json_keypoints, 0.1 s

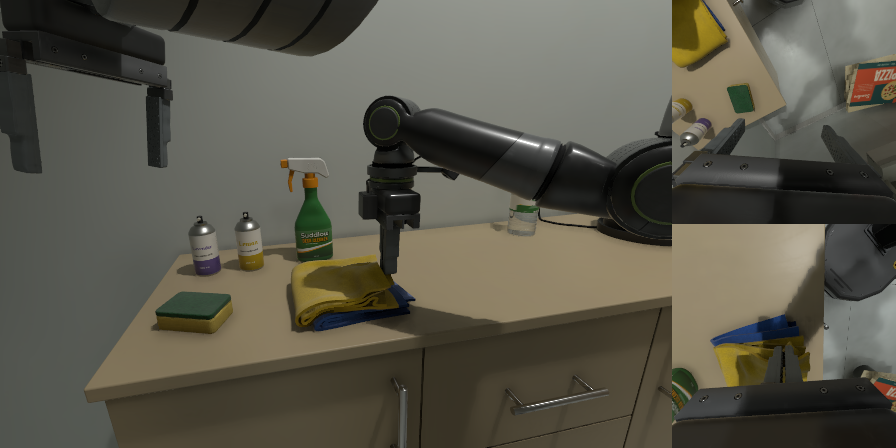R 503 -186 77, 2 2 -100, -69 73 0, 4. L 667 102 266, 10 12 -99, -21 97 9, 110. Camera 299 244 286, 55 -79 -29, -83 -56 -4
{"right": {"points": [500.5, -188.4, 196.8, 511.2, -194.6, 76.9, 495.1, -177.4, 76.9]}, "left": {"points": [655.0, 88.6, 384.7, 653.7, 165.7, 272.1, 680.9, 39.1, 260.1]}}

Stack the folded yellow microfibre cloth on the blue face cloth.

{"right": {"points": [503.4, -187.3, 201.0, 513.2, -194.5, 81.0, 496.0, -176.3, 81.1]}, "left": {"points": [654.9, 88.4, 384.8, 653.5, 165.6, 272.2, 680.7, 39.0, 260.2]}}
